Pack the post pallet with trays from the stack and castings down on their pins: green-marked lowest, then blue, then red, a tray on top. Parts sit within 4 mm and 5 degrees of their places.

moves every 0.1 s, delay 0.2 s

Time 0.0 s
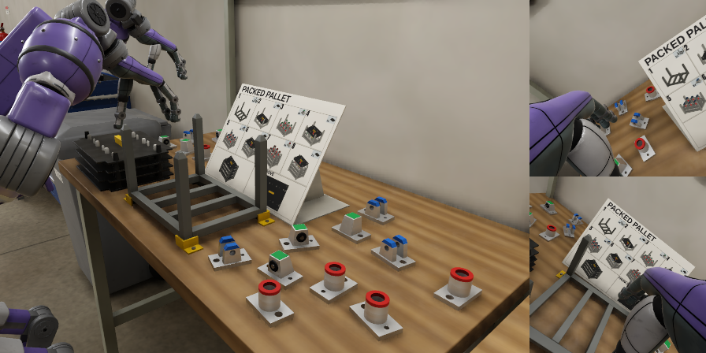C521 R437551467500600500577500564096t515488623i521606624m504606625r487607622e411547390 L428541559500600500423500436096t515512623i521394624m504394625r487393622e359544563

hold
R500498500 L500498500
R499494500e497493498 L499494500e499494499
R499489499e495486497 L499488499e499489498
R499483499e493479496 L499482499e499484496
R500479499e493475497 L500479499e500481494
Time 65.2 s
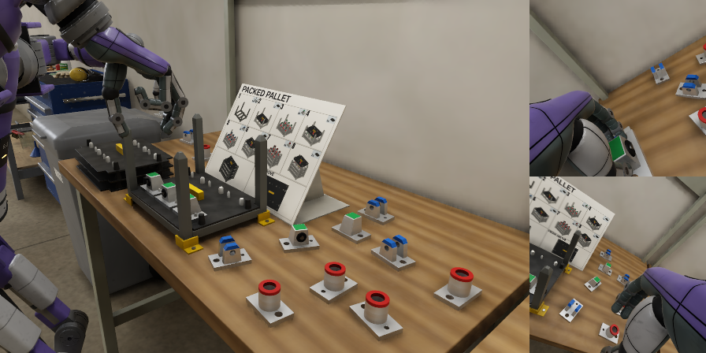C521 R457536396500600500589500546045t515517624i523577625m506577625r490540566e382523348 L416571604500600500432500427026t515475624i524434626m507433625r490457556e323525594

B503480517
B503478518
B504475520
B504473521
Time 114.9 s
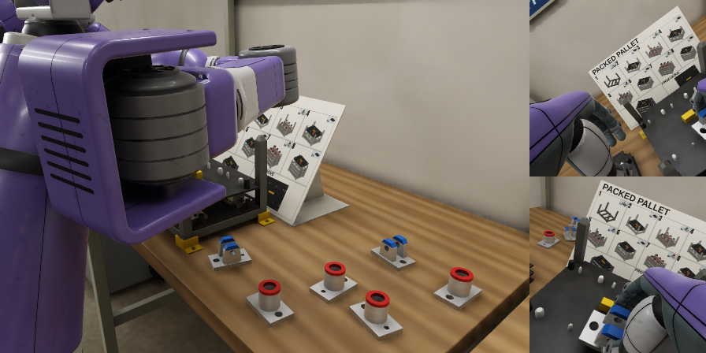C521 R445576475485597520579500562034t515523624i524572625m506572625r489543556e502523422 L412536503500600499419500441030t515476624i523431625m506430625r490460566e335522456

R500511500e500515499
R500510500e500514499
R500507500
hold
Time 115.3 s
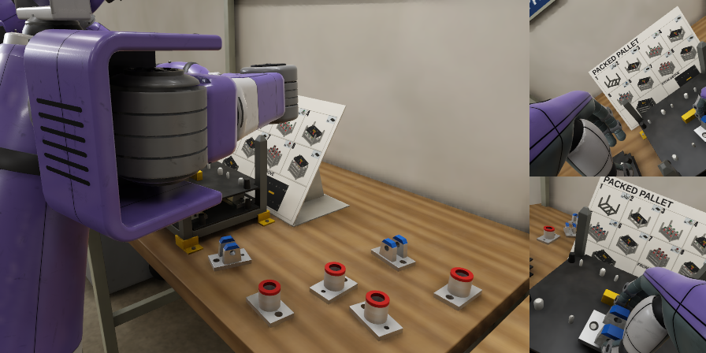C521 R445581475485597520579500562034t515523624i524572625m506572625r489543556e502530422 L412536503500600499419500441030t515476624i523431625m506430625r490460566e335522456

Rt503535486i498482495
hold
Rt502528492i498486497m499486496
Rt501510498i499495499m500495499
R500500500t500499500i500501500m500501500
R500500500t500499500i500501500m500501500
R500497500t500499500i500502500m500502500
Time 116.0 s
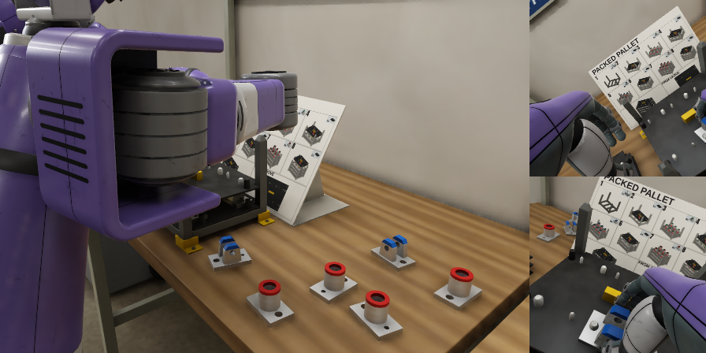C521 R445583475485597521579499562035t515522624i524572625m506572625r489543556e502532422 L412536503500600499419500441030t515476624i523431625m506430625r490460566e335522456

R501488500t500499500i500502500m500502500
R503477498t500494500i500506500m500506500r500499502
R512465493500501499500t500487500i500511500m500511500r500499505e511479496
R522461487498501499500t500489500i500508500m500508500e520462491
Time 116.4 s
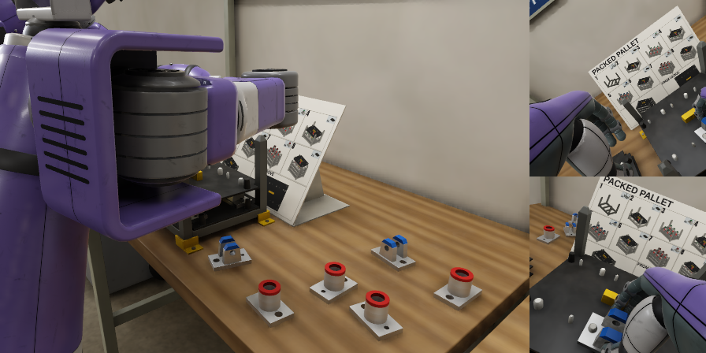C521 R445580475485597520579500562040t515519624i524575625m506575625r489543556e502531422 L412536503500600499419500441030t515476624i523431625m506430625r490460566e335522456

R534470479497502498500t500494500i500504500r501499505e529455484
R543485473497502498500t500499500r501499505e537468477
R548498470497502498500t500501500e542488472
R551505469497502498500r500499504e543498468
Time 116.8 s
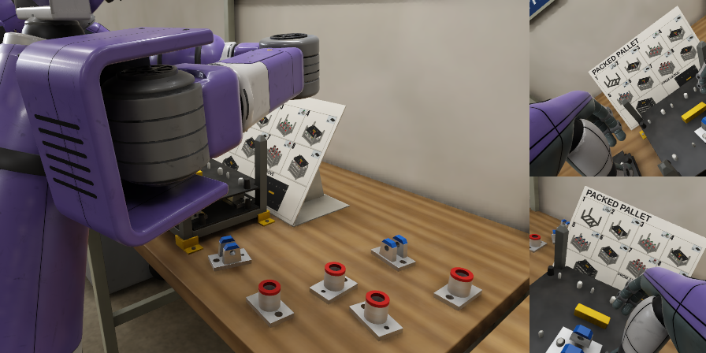C521 R456567468487597519580499560060t515509624i524584625m506584625r490542561e510518418 L412536503500600499419500441030t515476624i523431625m506430625r490460566e335522456

R550510471497502498500t500501500e540502466
R549512472496502498500e539505463
R549514474496502498500e535506461
R550515475497502498500e533505457
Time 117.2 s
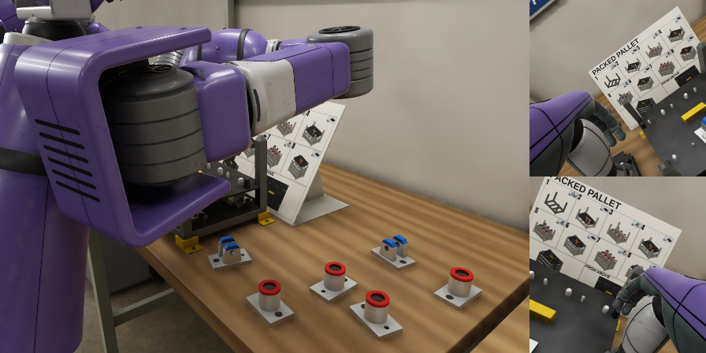C521 R476569455490598516581499558059t515510624i524583625m506584625r490540566e527515405 L412536503500600499419500441030t515476624i523431625m506430625r490460566e335522456

R551515476497502498500e531505453
R553515477497502498500e528507450
R553514480497502498500e523506450
R553515482497502498500e519511450
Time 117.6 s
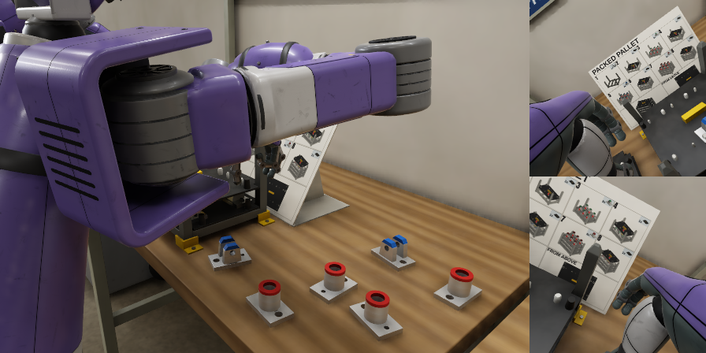C521 R497575445492599512583500556059t515510624i524583625m506584625r490540566e541518387 L412536503500600499419500441030t515476624i523431625m506430625r490460566e335522456

R553514484497503498500
R555516485497503499500
R555515487497502499500
R555515488498502498500
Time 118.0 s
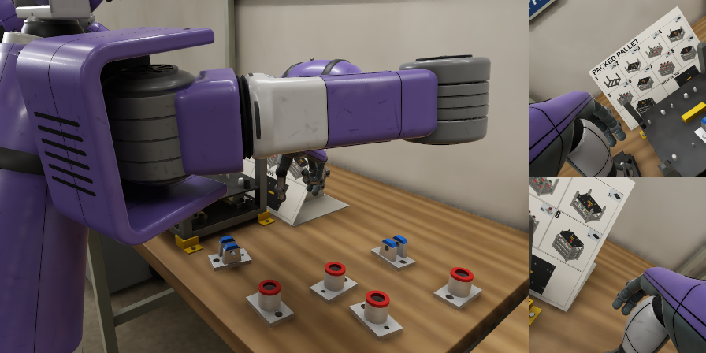C521 R520581438495600508585500553059t515510624i524583625m506584625r490540566e550522367 L412536503500600499419500441030t515476624i523431625m506430625r490460566e335521456

R555515488498502498500e502503468
R554515489497502498500e501501474
R553513491497502498500e500502480
R550513492498502498500e499503485
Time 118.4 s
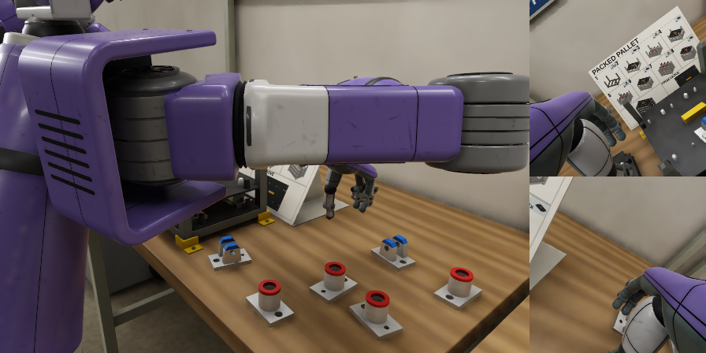C521 R543588432497600504586501551059t515510624i524583625m506584625r490540566e552524350 L412536503500600499419500441030t515476624i523431625m506430625r490460566e335522456

R541511492499502498500
R530508494499501499500
R517505497
hold
